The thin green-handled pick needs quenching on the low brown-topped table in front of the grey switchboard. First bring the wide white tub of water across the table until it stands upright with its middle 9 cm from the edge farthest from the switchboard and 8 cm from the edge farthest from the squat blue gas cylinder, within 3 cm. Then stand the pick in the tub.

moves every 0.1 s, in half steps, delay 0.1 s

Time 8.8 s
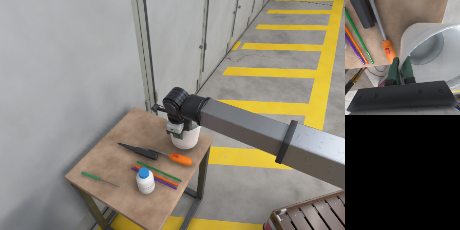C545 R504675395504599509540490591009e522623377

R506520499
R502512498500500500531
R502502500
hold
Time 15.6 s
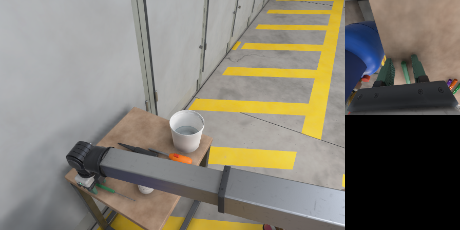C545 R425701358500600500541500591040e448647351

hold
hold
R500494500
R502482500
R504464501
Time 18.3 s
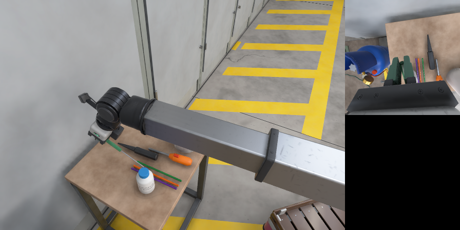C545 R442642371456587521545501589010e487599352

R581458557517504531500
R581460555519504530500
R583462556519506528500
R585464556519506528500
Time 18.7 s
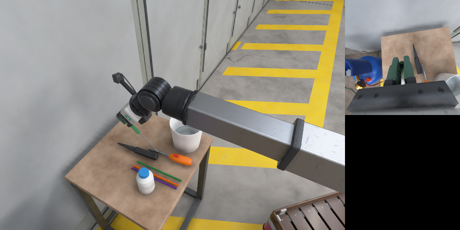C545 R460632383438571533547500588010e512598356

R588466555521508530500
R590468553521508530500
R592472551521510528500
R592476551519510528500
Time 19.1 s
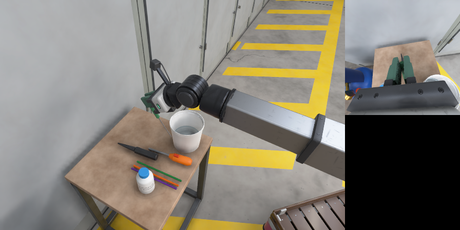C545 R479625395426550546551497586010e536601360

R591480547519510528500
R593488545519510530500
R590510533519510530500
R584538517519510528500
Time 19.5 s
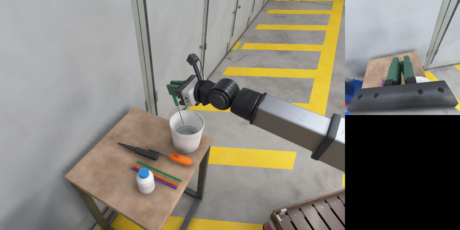C545 R499621405422525557558497581010e557608363

R569560498516506525500
R554576483513502521500
R547584478511502518500
R543586477509502516500
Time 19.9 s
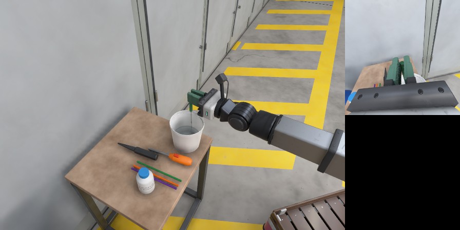C545 R514634404422503562562498578010e572629359

R534578482508500514500
R523568486504500509500
R514558492503500505500
R507546497502500502500
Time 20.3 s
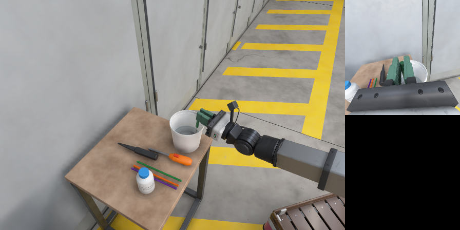C545 R521651400423491563563500578010e578649355

R502528500
R502514500
hold
R500502502
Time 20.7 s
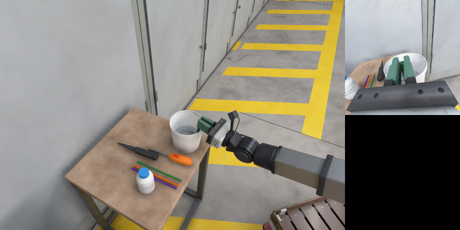C545 R522658399423489562563500578010e579656354

hold
hold
R500502502498500500530
hold
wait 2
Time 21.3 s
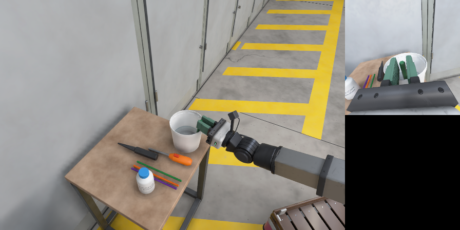C545 R522659399423489562563500578034e579656354

R502496498
R512492492
R523490484
R540484473
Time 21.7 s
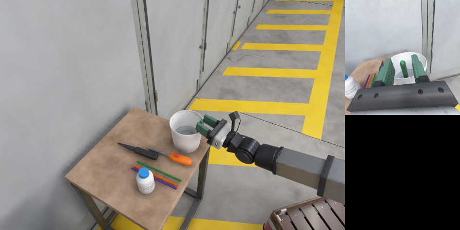C545 R524658398423490562563500578040e580656354

R551480463
R557478457
R554478459
R543482467
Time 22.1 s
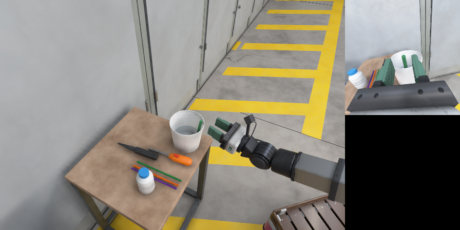C545 R534655389423490562563500578040e589652346

R530488479
R516492491
hold
hold
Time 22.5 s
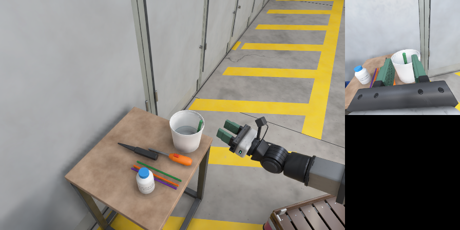C545 R540652385423490562563500578040e596650340

hold
hold
hold
hold
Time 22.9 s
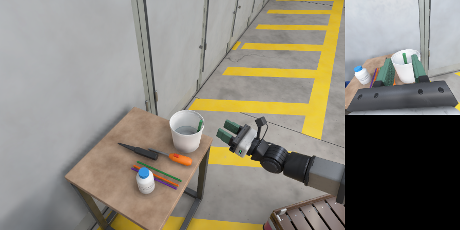C545 R540652385423490562563500578040e596650340

hold
hold
hold
hold
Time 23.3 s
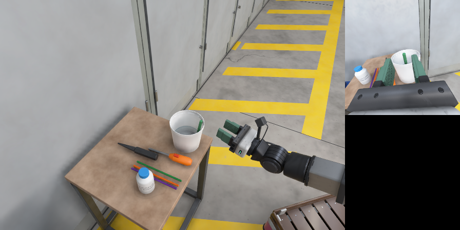C545 R540652385423490562563500578040e596650340

done
